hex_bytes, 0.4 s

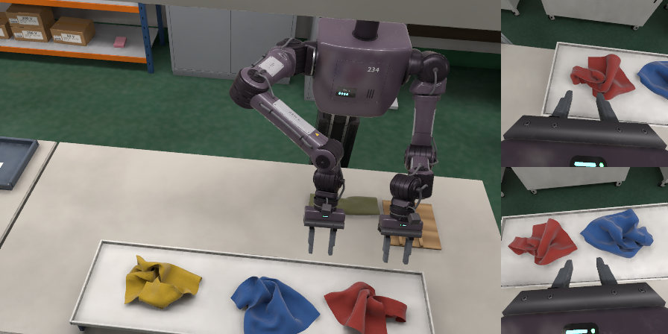R 236 1125 762, -5 82 -57, -100 0 8, 45. L 447 1124 735, -5 82 -58, -100 0 7, 46. Base. Camera 2130, 2 72 69, 100 -3 0

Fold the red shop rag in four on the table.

7757FD8BA8008008009707787FB8BC80080080095F800800800
